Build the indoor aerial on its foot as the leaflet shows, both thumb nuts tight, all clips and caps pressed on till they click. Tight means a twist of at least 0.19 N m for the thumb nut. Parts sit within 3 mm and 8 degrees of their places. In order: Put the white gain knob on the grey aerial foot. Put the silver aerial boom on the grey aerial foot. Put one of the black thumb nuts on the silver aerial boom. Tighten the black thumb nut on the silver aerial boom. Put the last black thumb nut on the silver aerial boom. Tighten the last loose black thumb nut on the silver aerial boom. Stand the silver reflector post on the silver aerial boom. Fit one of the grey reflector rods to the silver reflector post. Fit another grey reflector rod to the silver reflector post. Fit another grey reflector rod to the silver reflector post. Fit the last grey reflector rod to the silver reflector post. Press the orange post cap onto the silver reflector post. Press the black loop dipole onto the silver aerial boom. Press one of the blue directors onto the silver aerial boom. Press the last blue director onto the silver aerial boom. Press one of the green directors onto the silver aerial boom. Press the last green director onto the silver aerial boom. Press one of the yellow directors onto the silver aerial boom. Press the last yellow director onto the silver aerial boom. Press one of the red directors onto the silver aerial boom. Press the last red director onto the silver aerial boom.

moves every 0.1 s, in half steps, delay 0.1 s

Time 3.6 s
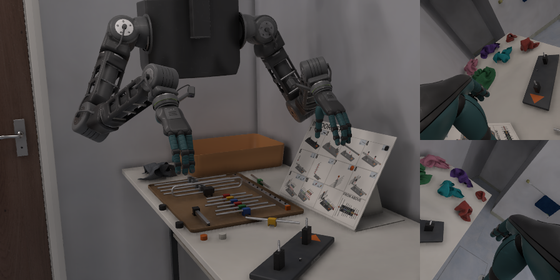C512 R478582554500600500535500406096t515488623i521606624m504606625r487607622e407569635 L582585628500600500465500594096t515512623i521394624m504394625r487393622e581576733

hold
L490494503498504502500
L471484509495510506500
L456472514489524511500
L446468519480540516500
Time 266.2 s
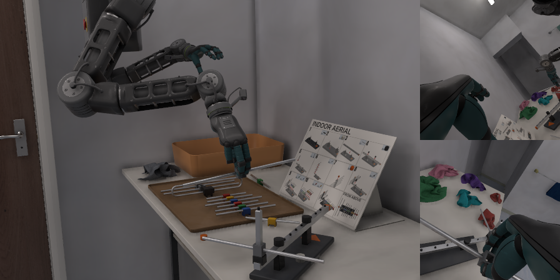C512 R515590558511599513513511402017t515530624i524562625m507563625r490543557e415546594 L495537744542571443458571557096t515512623i521394624m504394625r487393622e384551783

R524498368513574509500e624520467
R524502374513574511500e628506464
R521508383513570511500e626490462
R517516407509554509500
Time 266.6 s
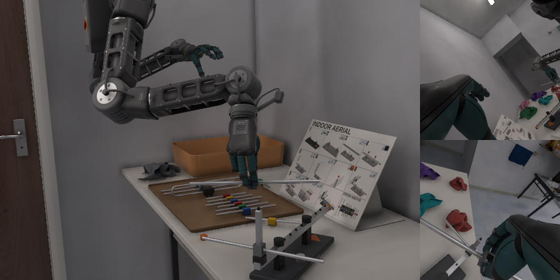C512 R520590530512598518457522412017t515530624i524562625m507563625r490543557e441547587 L495537744542571443458571557096t515512623i521394624m504394625r487393622e384551783

R510522435505534507500
R503520468502516504500
R501510490500506502500
hold
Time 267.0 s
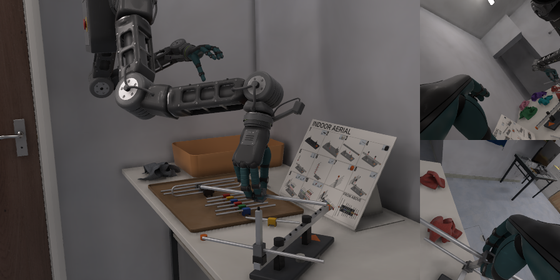C512 R521593524512598519448522418017t515530624i524562625m507563625r490543557e451545584 L495538744542571443458571557096t515512623i521394624m504394625r487393622e384551783

R500500500
R500502500
R498510504494504499500
R493518507492506499500
R495518506494504499500
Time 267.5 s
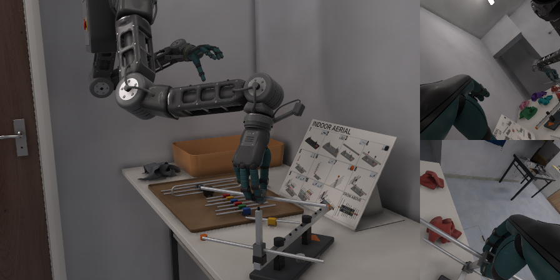C512 R521595525512598515446519418017t515530624i524562625m507563625r490543557e450546586 L495538744542571443458571557096t515512623i521394624m504394625r487393622e384551783

R498512500
R500510498
R500512500
R500516500
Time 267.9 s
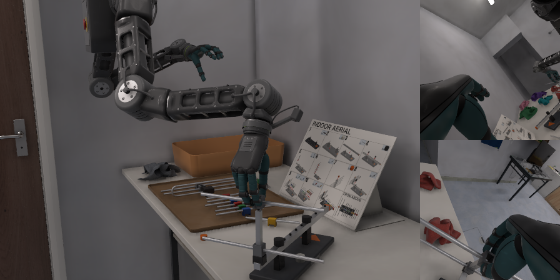C512 R521597525512598514445518418017t515530624i524562625m507563625r490543557e450547586 L495538744542571443458571557096t515512623i521394624m504394625r487393622e384551783

R500516500
R500512500
R500506502
hold
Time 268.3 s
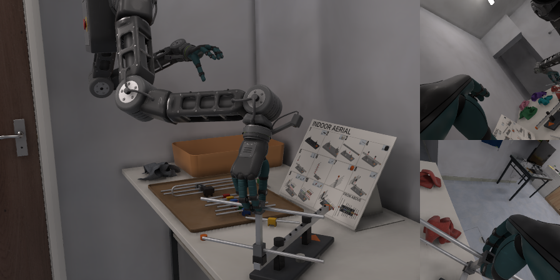C512 R520600524512598514445518418017t515530624i524562625m507562625r490543557e450547587 L495538744542571443458571557096t515512623i521394624m504394625r487393622e384551783

hold
R500522502
R500544500
R500560502
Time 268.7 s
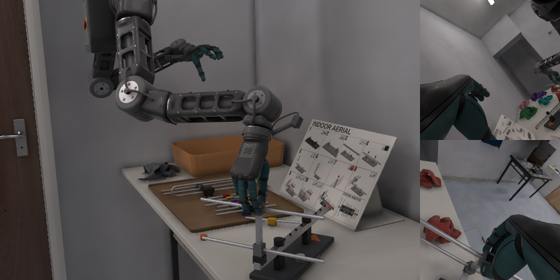C512 R521603525512598514445518418017t515530624i524562625m507562625r490543557e451547588 L495538744542571443458571557096t515512623i521394624m504394625r487393622e384551783

R500560500
R500558500
R500550500
R500530500
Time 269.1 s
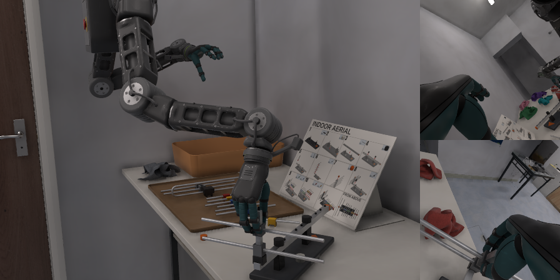C512 R521615525512598514445518418017t515530624i524562625m507562625r490543557e453548589 L495538744542571443458571557096t515512623i521394624m504394625r487393622e384551783

R500510500
hold
hold
Rt501510498i499495499m499495499
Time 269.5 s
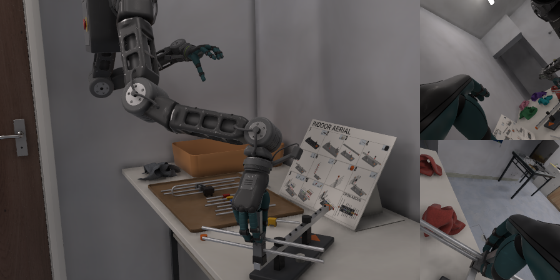C512 R521618525512598514445518418017t515530624i524562625m507562625r490543556e454548589 L495538744542571443458571557096t515512623i521394624m504394625r487393622e384551783

R500496500t501500500i500501500m500499500
R498478498t500498500i500502500m500502500
R496460496t500496500i500504500m500504500e483494488
R495450491i500504500m500504500
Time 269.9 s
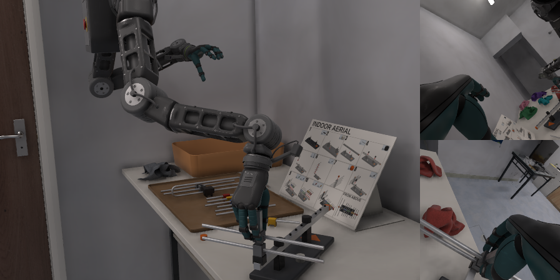C512 R520614524512598514445518418023t515527624i524564625m507565625r490543556e452548589 L495537745542571443458571557096t515512623i521394624m504394625r487393622e384551783

R493446493m500503500
R491442505500498500500i500503500m500502500r500499504
R490442521498492498500r500498506
R487450551494468497500r500498507
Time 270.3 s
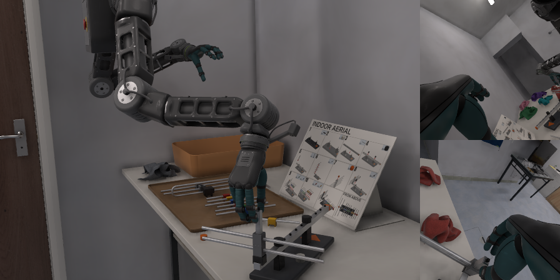C512 R518602525513598513447518417028t515525624i524568625m507568626r490541560e447548588 L495537744542571443458571557096t515512623i521394624m504394625r487393622e384551783

R484460583490444495500r500499505
R480474609486432495500r500500503e377498525
R479482619487428493500
R480488625488426495500r500500501
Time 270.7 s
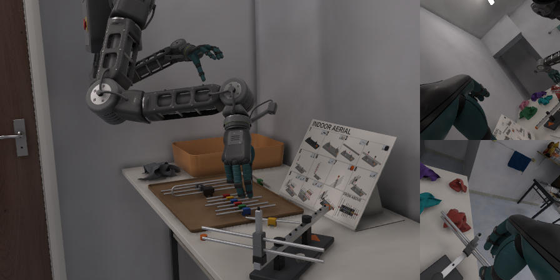C512 R515595545512599509490510401029t515525624i524569625m507568626r490540565e423548593 L495538744542571443458571557096t515512623i521394624m504394625r487393622e384551783

R480492631488426495500e390464520
R477498632488426495500e396452512
R476500632488426495500e407446505
R477504636488424497500e424444499
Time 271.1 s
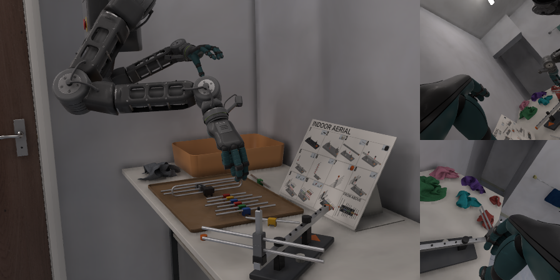C512 R509593575511599504548499412029t515525624i524569625m507568626r490540566e402539596 L495538744542571443458571557096t515512623i521394624m504394625r487393622e384551783

R477506638488424499500e438442492
R475510638488426499500e455446484
R475512638488426499500e472452475
R477514640488426499500e489462469
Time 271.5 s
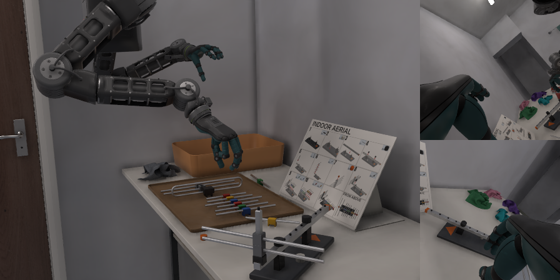C512 R504595603510599499586491449029t515525624i524569625m507568626r490540566e392528593 L495538744542571443458571557096t515512623i521394624m504394625r487393622e384551783

R477514640490426501500
R475518640490426503500
R475520638488426503500e543500454
R475522638488426503500
